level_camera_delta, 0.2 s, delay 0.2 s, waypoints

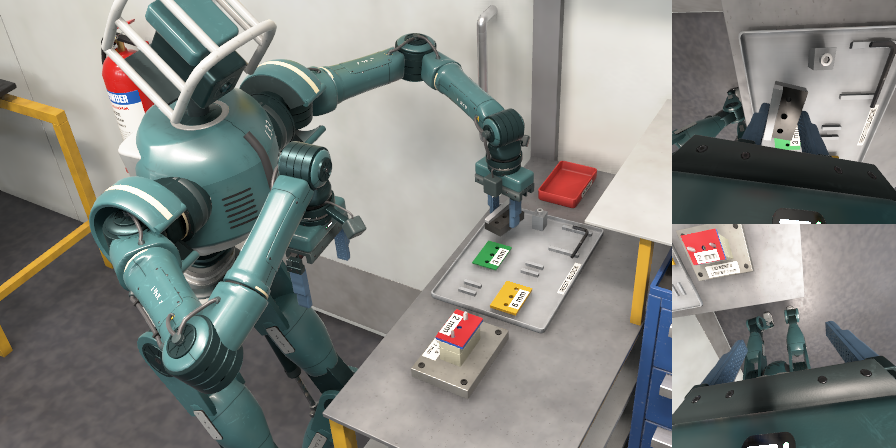R -125 859 1006, 0 100 0, -50 0 -87, 110. L 213 1054 1366, 0 100 1, 67 0 -74, 40. Base. Camera 1117, -7 60 80, 99 12 0

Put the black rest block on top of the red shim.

R500500500 L454446379500625501492 B500500500
